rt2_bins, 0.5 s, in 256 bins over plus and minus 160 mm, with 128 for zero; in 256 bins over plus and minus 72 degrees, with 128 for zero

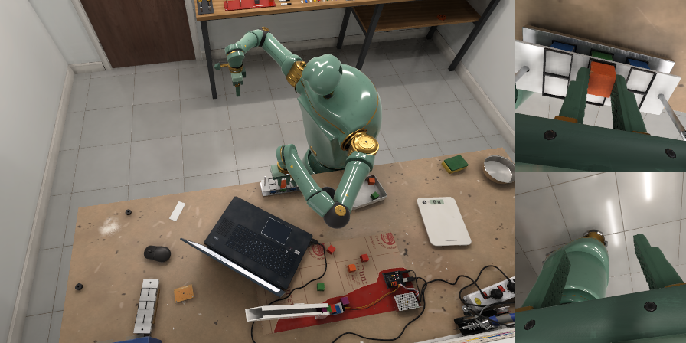R 398 -392 912, 0 0 -100, -29 -96 0, 68. L 429 143 832, 0 0 -100, 96 -29 0, 24. Base. Camera 846 709 2036, -24 -47 -85, -89 45 0

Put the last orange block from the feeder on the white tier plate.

0 128 128 128 128 128 128 97 128 128 125 128 128 128 165 128 128 128
